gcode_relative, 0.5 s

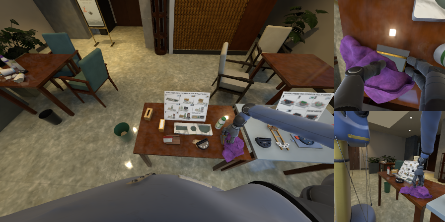R 560 -503 793, -15 -1 -99, 99 4 -15, 53, tips 0 -20 176, 15 55 178, -15 55 178. Base. Camera 128 -3 1742, 60 5 -80, 8 -100 0

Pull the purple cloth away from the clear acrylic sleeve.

G91 G1 X0.0 Y0.0 Z0.0 A0.0 B0.0 C0.0 S23.7
M100 (index) 0.0 -17.4 -2.2
M100 (middle) 0.0 -16.5 0.1
